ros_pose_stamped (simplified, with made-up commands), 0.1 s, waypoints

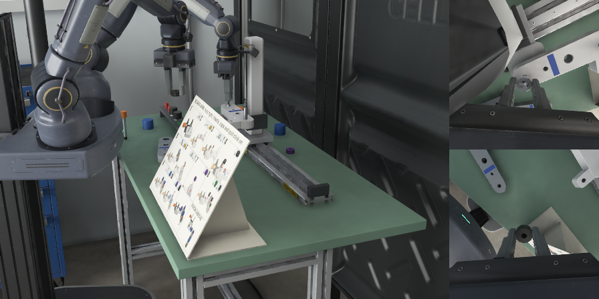R 353 2 262, 0 0 -100, 94 -34 0, 28. L 511 180 195, 0 0 -100, -20 -98 0, 27. Base. Camera 471 -1604 664, 1 94 -34, 100 -2 -2
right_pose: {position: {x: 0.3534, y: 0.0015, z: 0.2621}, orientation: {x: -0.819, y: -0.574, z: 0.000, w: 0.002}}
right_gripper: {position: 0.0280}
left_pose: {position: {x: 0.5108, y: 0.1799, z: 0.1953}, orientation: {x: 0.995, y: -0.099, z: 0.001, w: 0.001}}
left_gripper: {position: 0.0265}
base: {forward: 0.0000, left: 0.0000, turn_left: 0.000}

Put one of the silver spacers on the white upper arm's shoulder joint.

right_pose: {position: {x: 0.3531, y: 0.0022, z: 0.2622}, orientation: {x: -0.822, y: -0.569, z: 0.003, w: -0.003}}
right_gripper: {position: 0.0169}
left_pose: {position: {x: 0.5104, y: 0.1797, z: 0.1827}, orientation: {x: 0.995, y: -0.101, z: -0.002, w: -0.001}}
left_gripper: {position: 0.0156}
base: {forward: 0.0005, left: -0.0006, turn_left: -0.001}
